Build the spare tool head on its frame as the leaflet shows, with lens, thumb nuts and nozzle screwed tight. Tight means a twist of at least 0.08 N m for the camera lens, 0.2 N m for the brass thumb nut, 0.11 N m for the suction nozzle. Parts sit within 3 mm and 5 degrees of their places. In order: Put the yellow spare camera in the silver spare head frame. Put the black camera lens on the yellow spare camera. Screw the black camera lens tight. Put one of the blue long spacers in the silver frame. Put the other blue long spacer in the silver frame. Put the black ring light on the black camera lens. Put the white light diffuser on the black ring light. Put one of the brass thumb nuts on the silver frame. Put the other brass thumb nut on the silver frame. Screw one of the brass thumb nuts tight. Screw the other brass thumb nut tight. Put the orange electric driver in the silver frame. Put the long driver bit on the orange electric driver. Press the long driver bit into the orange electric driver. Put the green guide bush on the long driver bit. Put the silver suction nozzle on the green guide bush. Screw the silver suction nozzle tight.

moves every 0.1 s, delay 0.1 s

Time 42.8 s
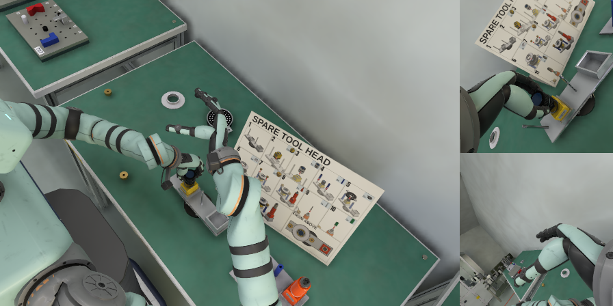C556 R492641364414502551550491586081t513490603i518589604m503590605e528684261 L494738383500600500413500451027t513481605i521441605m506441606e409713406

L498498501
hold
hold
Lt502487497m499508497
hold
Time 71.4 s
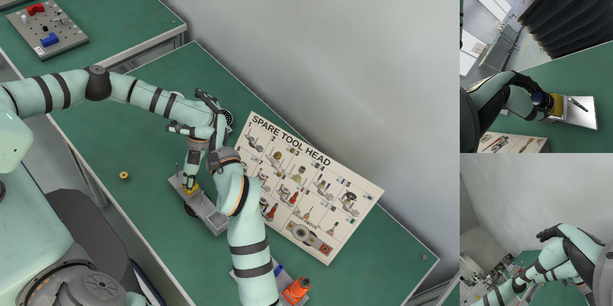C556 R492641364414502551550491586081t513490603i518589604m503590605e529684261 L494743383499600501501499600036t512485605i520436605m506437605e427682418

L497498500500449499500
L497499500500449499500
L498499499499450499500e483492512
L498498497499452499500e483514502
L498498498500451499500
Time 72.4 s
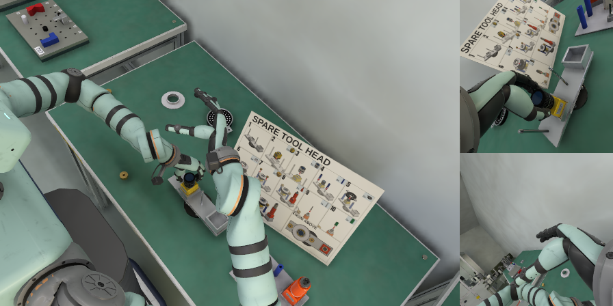C556 R492641364414502551550491586081t513490603i518589604m503590605e528684261 L493743383500600498406499467036t512485605i520436605m506437605e411695421

L499498499502449500500
L499498499502449500500
L499497498502454500500
L499497498503463500500
L498499499502477500500
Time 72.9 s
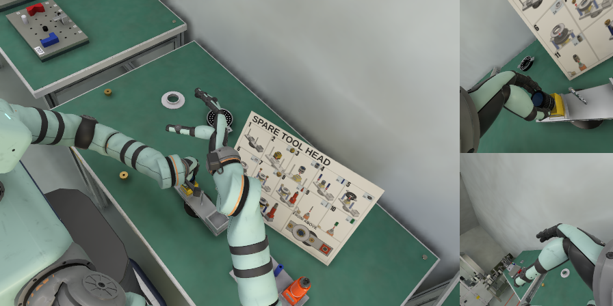C556 R492641364414502551550491586081t513490603i518589604m503590605e528684261 L493743383500600498472498404036t512485605i520436605m506437605e421713394

L498499500502490500500
hold
hold
Lt500498500i500501500m500501500
Lt500494500i500505500m500505500
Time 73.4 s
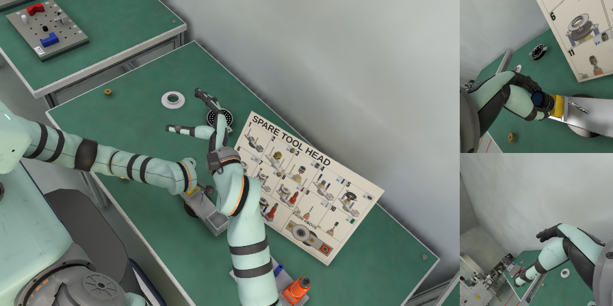C556 R492641364414502551550491586081t513490603i518589604m503590605e528683261 L493743383500600500493500400036t512485605i520436605m506437605e423717383

hold
Lt500497500i500505500m500505500
Lt500501500i500505500m500501500
Lt500496499i500502500m499502499
Lt501490498i499503499m499504498
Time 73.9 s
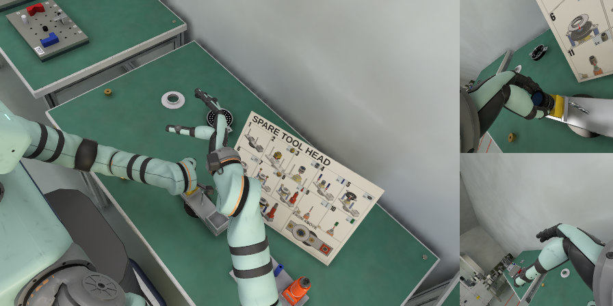C556 R492641364414502551550491586081t513490603i518589604m503590605e528684261 L493743383500600501493501400030t512483605i520441606m506440606e423717383

Lt501485497i499504499m499505498
hold
L498498500500507500500i499505499m500505499
L498498500500519500500t501488498
L499498501500532500500
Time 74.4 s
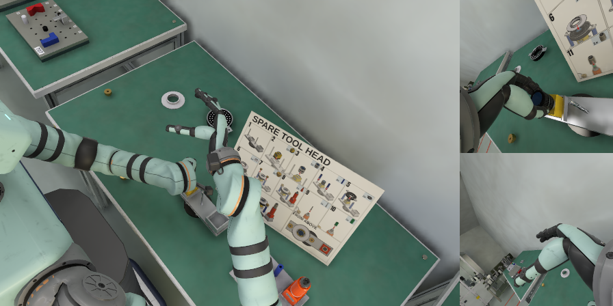C556 R492641364414502551550491586081t513490603i518589604m503590605e528684261 L493743383500600501489501401027t513481604i520441606m505441605e422716385

L499498502499542500500
L498499501499549500500
L498499501499553500500
L499499501499555501500
L499499500499556501500
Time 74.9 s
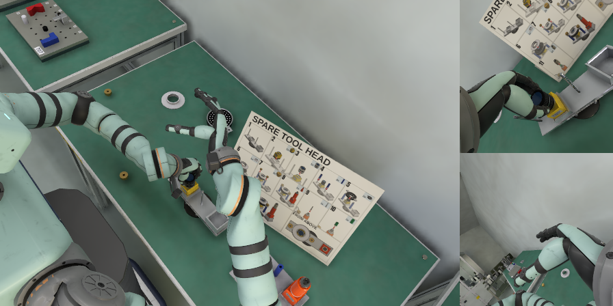C556 R492641364414502551550491586081t513490603i518589604m503590605e528684261 L493743383500600501422501438027t513481605i520441605m505441605e415701414

L499499500498555500500t499489497
L498499500498555500500
L498499500498554500500
L499499500499551500500
L500499501499550500500
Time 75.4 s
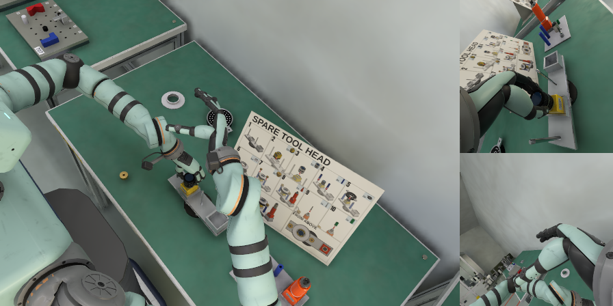C556 R492641364414502551550491586081t513490603i518589604m503590605e528684261 L493743383499600501407499536027t511480604i520440606m505440605e410683428

L500499501499552500500
L500498500499554500500
L499498499499555500500
L499499499499555500500
L499498499499555500500
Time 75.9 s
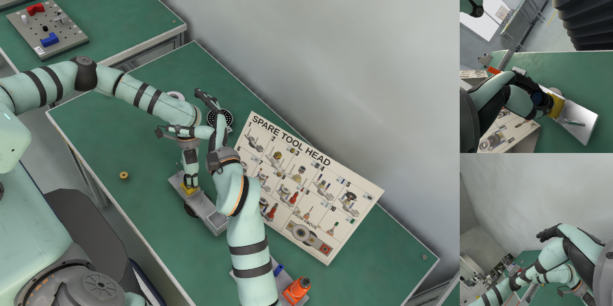C556 R492641364414502551550491586081t513490603i518589604m503590605e528684261 L493743383500600500479500598027t512480604i520440605m505440605e422682422

L498498498500555501500
L498498498501555500500
L498498499501555500500
L498499500501555500500
L498498500501555500500
